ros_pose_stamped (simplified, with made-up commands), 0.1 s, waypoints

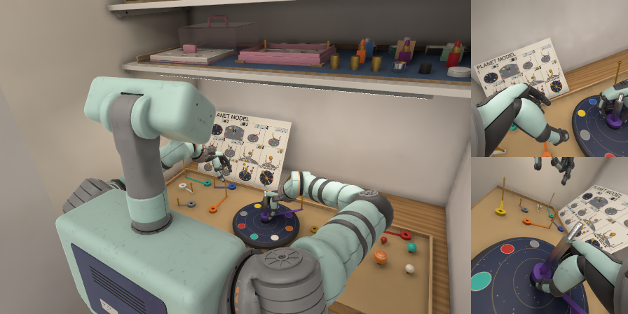R 509 39 59, -26 17 -95, 55 84 0, 16, tips 12 19 104, 13 58 105, 5 38 52. L 490 187 192, 9 -43 -90, -98 -20 0, 36, tips 13 -6 104, 12 -72 105, 5 -36 62. Base. Camera -220 -345 737, 72 50 -48, 54 -84 -6
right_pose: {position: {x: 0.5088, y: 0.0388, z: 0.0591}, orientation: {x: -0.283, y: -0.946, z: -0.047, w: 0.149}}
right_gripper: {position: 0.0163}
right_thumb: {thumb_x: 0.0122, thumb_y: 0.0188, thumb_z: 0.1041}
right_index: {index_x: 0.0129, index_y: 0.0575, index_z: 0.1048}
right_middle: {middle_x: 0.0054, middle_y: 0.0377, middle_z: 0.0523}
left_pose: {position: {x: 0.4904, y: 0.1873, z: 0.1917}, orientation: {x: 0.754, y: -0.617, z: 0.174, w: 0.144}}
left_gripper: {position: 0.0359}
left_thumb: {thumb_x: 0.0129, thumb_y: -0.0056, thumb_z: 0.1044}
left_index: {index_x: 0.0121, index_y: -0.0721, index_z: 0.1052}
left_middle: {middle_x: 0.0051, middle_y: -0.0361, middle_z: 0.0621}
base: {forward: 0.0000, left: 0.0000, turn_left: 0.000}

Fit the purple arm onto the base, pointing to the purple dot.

right_pose: {position: {x: 0.5090, y: 0.0393, z: 0.0590}, orientation: {x: -0.283, y: -0.946, z: -0.047, w: 0.149}}
right_gripper: {position: 0.0104}
right_thumb: {thumb_x: 0.0122, thumb_y: 0.0192, thumb_z: 0.1041}
right_index: {index_x: 0.0129, index_y: 0.0571, index_z: 0.1048}
right_middle: {middle_x: 0.0054, middle_y: 0.0378, middle_z: 0.0532}
left_pose: {position: {x: 0.4910, y: 0.1876, z: 0.1917}, orientation: {x: 0.754, y: -0.617, z: 0.174, w: 0.144}}
left_gripper: {position: 0.0358}
left_thumb: {thumb_x: 0.0131, thumb_y: -0.0056, thumb_z: 0.1044}
left_index: {index_x: 0.0122, index_y: -0.0713, index_z: 0.1052}
left_middle: {middle_x: 0.0051, middle_y: -0.0361, middle_z: 0.0622}
base: {forward: 0.0002, left: 0.0006, turn_left: -0.001}
